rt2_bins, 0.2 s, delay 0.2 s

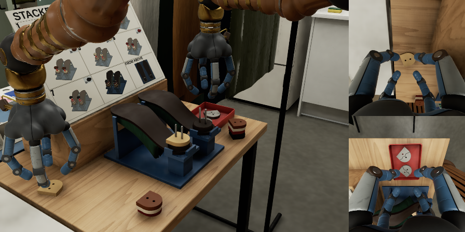R 475 -440 125, 0 0 -100, -64 77 0, 59, tips 0 -39 179, 40 0 178, 0 40 179, -39 0 178. L 660 59 59, 0 0 -100, 68 -73 0, 62, tips 0 41 179, 41 0 179, 0 -41 179, -40 0 179. Camera 59 504 529, 45 -78 -44, -87 -49 -1

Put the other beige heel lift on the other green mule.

0 128 128 128 128 128 128 178 128 128 128 128 128 128 128 128 128 128 128 128 128 127 122 128 128 128 174 128 128 128 128 128 128 128 128 128 128 128 128
